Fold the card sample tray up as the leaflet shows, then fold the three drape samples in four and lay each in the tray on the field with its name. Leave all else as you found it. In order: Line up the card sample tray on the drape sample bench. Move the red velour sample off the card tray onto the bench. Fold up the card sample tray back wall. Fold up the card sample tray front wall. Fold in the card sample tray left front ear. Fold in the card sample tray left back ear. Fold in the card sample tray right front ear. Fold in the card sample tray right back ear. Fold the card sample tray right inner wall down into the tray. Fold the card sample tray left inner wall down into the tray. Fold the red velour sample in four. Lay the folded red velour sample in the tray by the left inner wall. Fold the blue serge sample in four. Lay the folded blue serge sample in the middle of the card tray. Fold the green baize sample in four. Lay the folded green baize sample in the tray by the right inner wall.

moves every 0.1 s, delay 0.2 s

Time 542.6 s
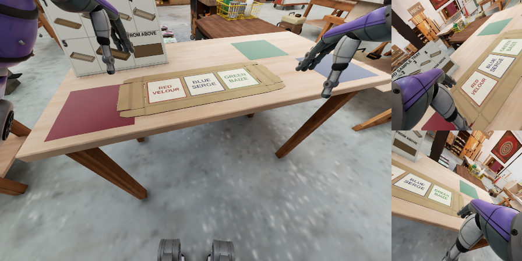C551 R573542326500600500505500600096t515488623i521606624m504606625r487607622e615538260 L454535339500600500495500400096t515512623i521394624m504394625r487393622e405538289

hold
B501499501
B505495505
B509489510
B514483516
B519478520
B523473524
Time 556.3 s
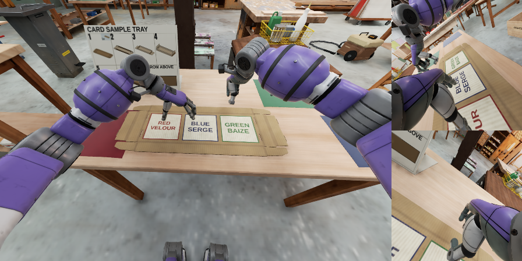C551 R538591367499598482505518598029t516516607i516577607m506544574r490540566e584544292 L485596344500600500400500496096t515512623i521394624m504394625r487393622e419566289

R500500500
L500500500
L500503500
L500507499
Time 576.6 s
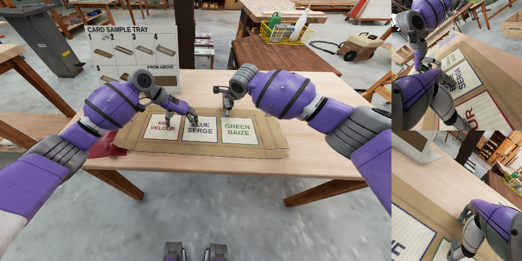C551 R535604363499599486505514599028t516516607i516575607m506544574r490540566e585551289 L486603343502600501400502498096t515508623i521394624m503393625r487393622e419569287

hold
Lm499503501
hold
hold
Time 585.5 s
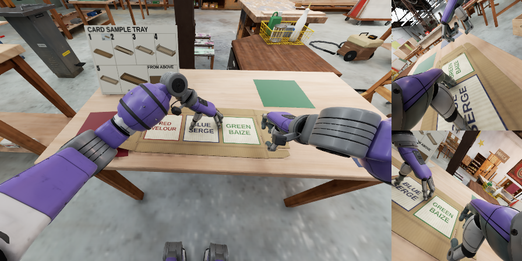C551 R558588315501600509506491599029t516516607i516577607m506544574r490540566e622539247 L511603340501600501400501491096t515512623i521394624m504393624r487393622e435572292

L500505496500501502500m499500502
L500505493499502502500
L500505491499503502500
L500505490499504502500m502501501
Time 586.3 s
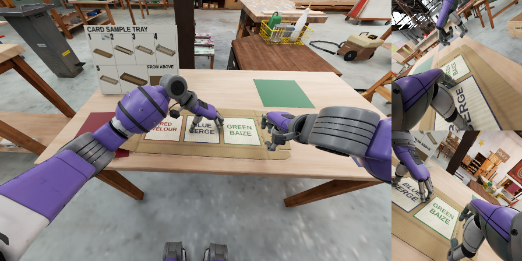C551 R558588315501600509506491599029t516516607i516577607m506544574r490540566e622539247 L511603336502600502400502496096t515512623i521394624m502391625r487393622e433573290

L499505490498504502500
L499505489498504503500m504506501
L499505489499504503500
L498506489499503502500e496499499
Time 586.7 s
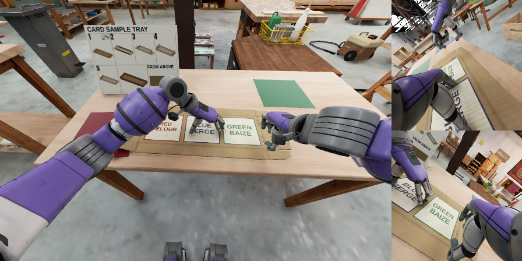C551 R558588315500600509506491599029t516516607i516577607m506544574r490540566e622539247 L511603333502600501400502500096t515512623i521394624m503392625r487393622e432573289

L498506489499503502500m503505502
L498505489499504502500
L498505491
Lm503505501
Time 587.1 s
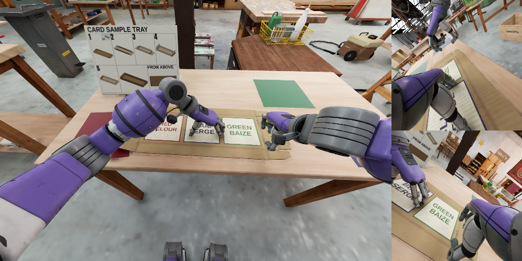C551 R558588315501600509506491599029t516516607i516577607m506544574r490540566e622539247 L511603329502600502400502503096t515512623i521394624m504393625r487393622e430573289

hold
hold
L499499499
L499492499
L501487502499499502500m501504501
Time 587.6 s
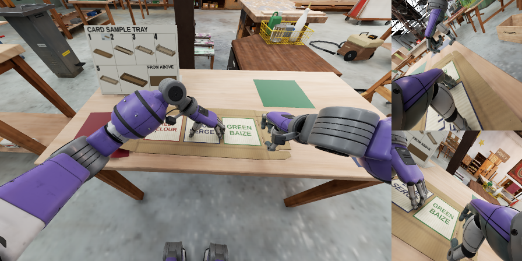C551 R558588315501600509506491599029t516516607i516577607m506544574r490540566e622539247 L511603328502600501400502505096t515512623i521394624m505394625r487393622e430573288

L503486505500497502500m498498500
L506491512500491502500m498496499
L509496518500487502500m498496499
L512498522500484502500
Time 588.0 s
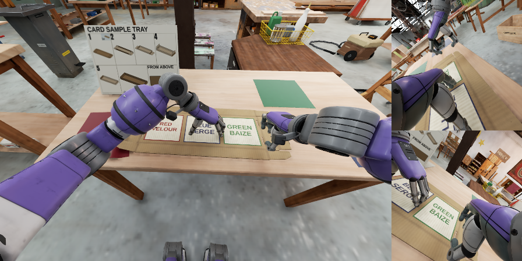C551 R558588315501600509506491599029t516516607i516577607m506544574r490540566e622539247 L511599329500600500400500503096t515512623i521394624m506398626r487393622e431571290

L512499521500484502500
L511499522500483502500
L510498523501483502500
L511498522501484502500
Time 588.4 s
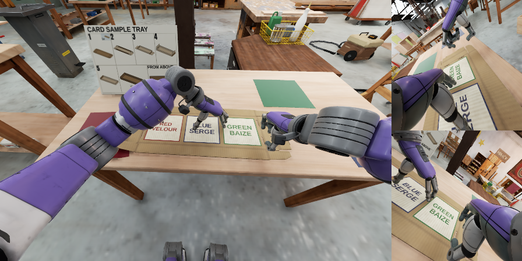C551 R558588315501600509506491599029t516516607i516577607m506544574r490540566e622539247 L516598338496600499402496480096t515512623i521394624m504394625r487393622e438569294

L513498522501484502500
L512499522501484502500
L511499522501483502500
L511499521501484502500
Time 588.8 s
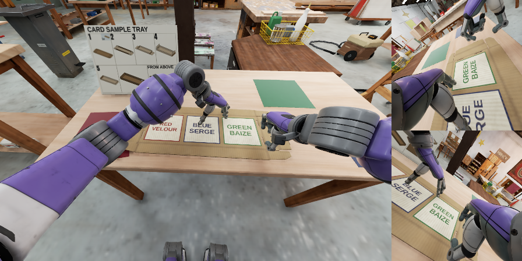C551 R558588315501600509506491599029t516516607i516577607m506544574r490540566e622539247 L521597347493600498410493457096t515512623i521394624m504394625r487393622e446567297

L512499521501484502500
L512498522500484502500
L512499521500484502500
L510500520501485502500
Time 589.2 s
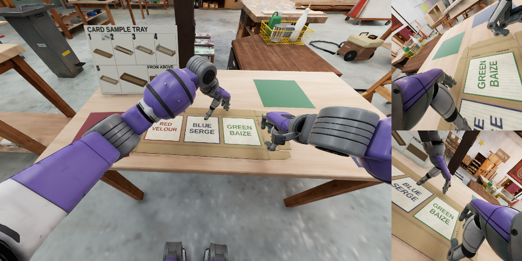C551 R558588315501600509506491599029t516516607i516577607m506544574r490540566e622539247 L525597355491600497421491439096t515512623i521394624m504394625r487393622e452564298

L507503516501488502500
L504506509
L502510503
L499513500501500500500
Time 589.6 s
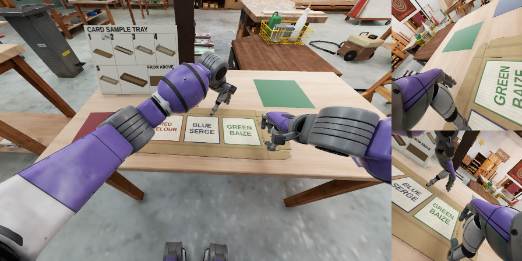C551 R558588315501600509506491599029t516516607i516577607m506544574r490540566e622539247 L529597363489599495436489424096t515512623i521394624m504394625r487393622e463559300

L499512499
L499508499
hold
hold
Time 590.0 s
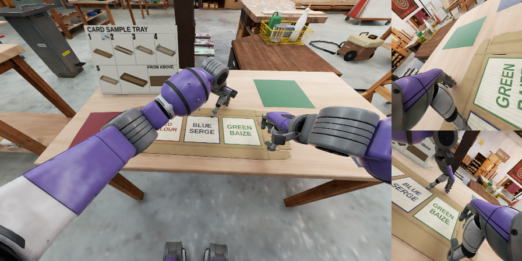C551 R558588315501600509506491599029t516516607i516577607m506544574r490540566e622539247 L529602363489599495437489423096t515512623i521394624m504394625r487393622e463561299

L500500497
L500501493
L500501491
L500500490500501500500
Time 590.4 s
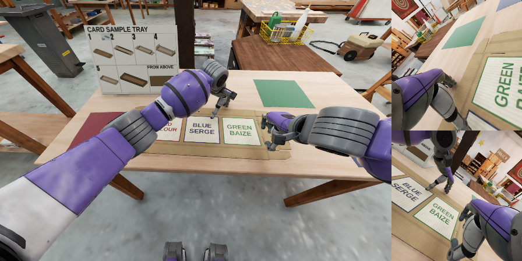C551 R558588315500600509506491599029t516516607i516577607m506544574r490540566e622539247 L529602362489599496437490423096t515512623i521394624m504394625r487393622e462562299

L502500490499502500500
L502500491499503500500
L502500491500503500500
L502501491500503500500
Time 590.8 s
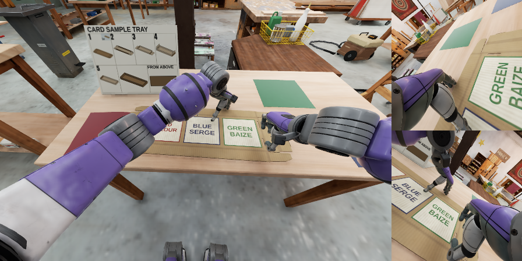C551 R558588315500600509506491599029t516516607i516577607m506544574r490540566e622539247 L529602358489599496435490425096t515512623i521394624m504393625r487393622e460564298

L502501490500503500500
L502500490
L501500490500502500500
L502499491499503500500
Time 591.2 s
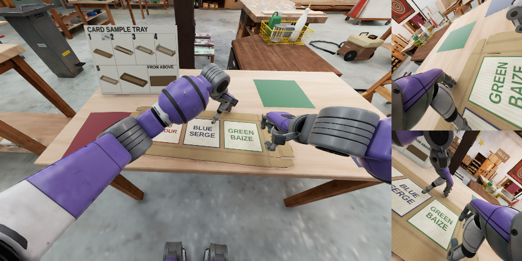C551 R558588315500600509506491599029t516516607i516577607m506544574r490540566e622539247 L530602355489599497432490427096t515512623i521394624m504393625r487393622e459565297

L501500491499503500500e496499501
L501500491500503500500
L501500491500503500500
L502501490
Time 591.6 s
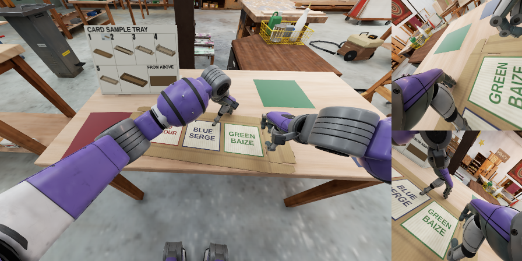C551 R558588315500600509506491599029t516516607i516577607m506544574r490540566e622539247 L531602351489599497429490430096t515512623i521394624m504393625r487393622e456567297

L502500491500502500500
L502500491500503500500
hold
hold
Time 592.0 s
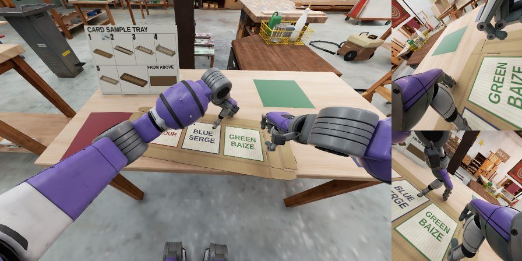C551 R558588315500600509506491599029t516516607i516577607m506544574r490540566e622539247 L531602347489599497427490433096t515512623i521394624m504393625r487393622e455568296

L500500500
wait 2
L497497500500506499500i500501500
L493494501500512497500
L491493501500514496500
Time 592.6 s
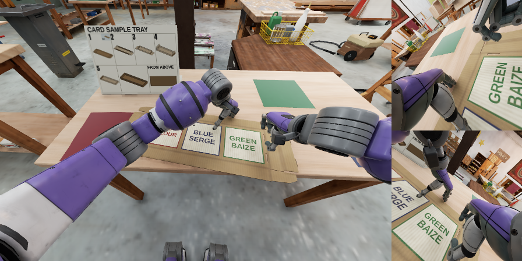C551 R558588315501600509506491599029t516516607i516577607m506544574r490540566e622539247 L531602346489599497426490434096t515512623i521394624m504393625r487393622e455568296

L491493501500515496500i500499500
L491493501500515496500
L491493501500515496500
L491493500500515496500
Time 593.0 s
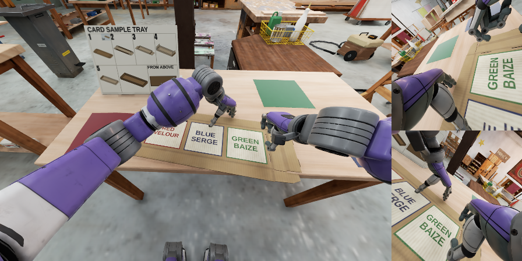C551 R558588315500600509506491599029t516516607i516577607m506544574r490540566e622539247 L528599347494600499413494450096t515512623i521394624m504393625r487393622e449567296

L493494500500513496500
L495496500500509497500
hold
hold
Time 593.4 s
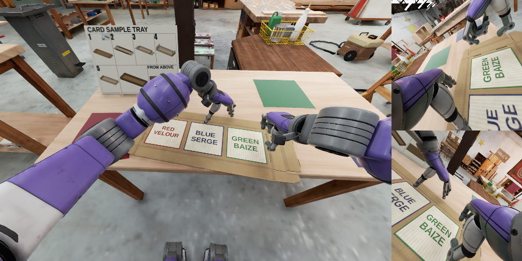C551 R558588315500600509506491599029t516516607i516577607m506544574r490540566e622539247 L525597347499600500406499467096t515512623i521394624m504393625r487393622e446567297

hold
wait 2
L500501499
hold
hold
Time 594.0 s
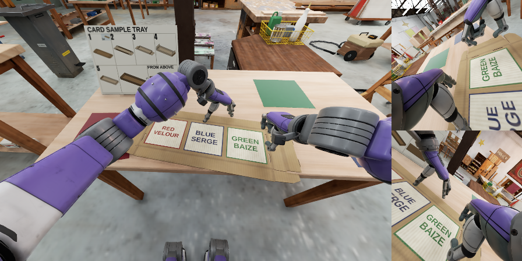C551 R558588315501600509506491599029t516516607i516577607m506544574r490540566e622539247 L525596347500600500405500470096t515512623i521394624m504393625r487393622e446566297

hold
B495500500
B483500500
B467500500
B455500500
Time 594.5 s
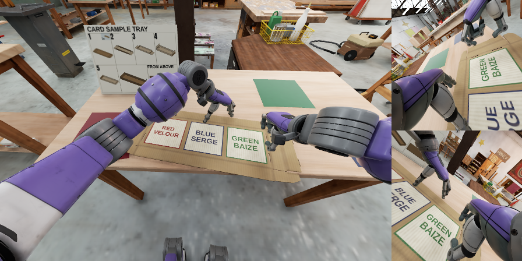C551 R558588315500600508506492599029t516516607i516577607m506544574r490540566e622539246 L525597346500600500405500470096t515512623i521394624m504393625r487393622e446566295

B453500500
B462500500
B479500500
hold
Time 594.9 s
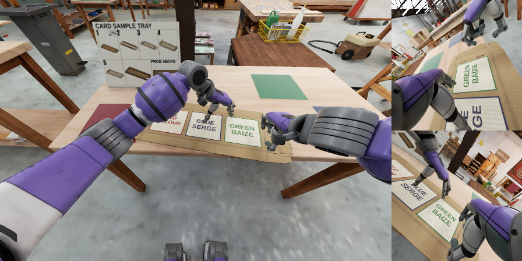C551 R558588316501600509506491599029t516516607i516577607m506544574r490540566e622539248 L525596347500600501405500470096t515512623i521394624m504393625r487393622e446567298

hold
hold
hold
L500499499
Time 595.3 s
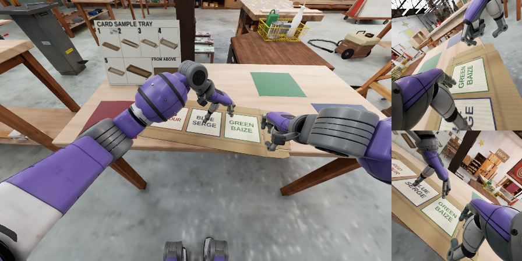C551 R558588315500600509506491599029t516516607i516577607m506544574r490540566e622539246 L525597346500600500405500470096t515512623i521394624m504393625r487393622e446567296

hold
hold
hold
hold
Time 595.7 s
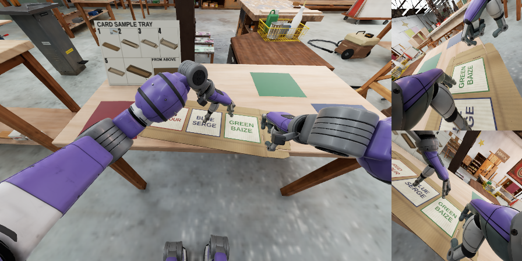C551 R558588315501600509506491599029t516516607i516577607m506544574r490540566e622539247 L525597347500600500405500470096t515512623i521394624m504393625r487393622e446567297

R501512501505497500500 L495503501500505500500
R502524501509493500500 L489505502500511500500
R502527497511491500500 L486506503500513500500
R500522494512491501500 L487506503500513500500
R498517491513490502500 L489507503500511500500
